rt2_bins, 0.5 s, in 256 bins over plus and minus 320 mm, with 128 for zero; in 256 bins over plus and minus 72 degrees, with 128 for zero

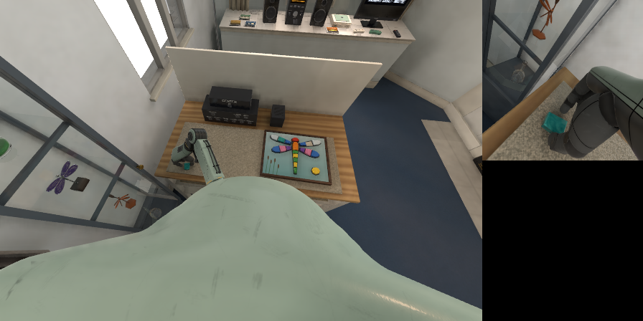R 467 371 39, 0 -1 -100, -20 98 0, 24, tips 19 26 148, 20 86 150, 8 53 89, -13 48 80. Camera 94 8 866, 47 5 -88, 12 -99 0

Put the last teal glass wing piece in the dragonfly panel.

0 128 128 124 128 128 128 223 128 129 128 129 124 128 128 128 128 128 128 128
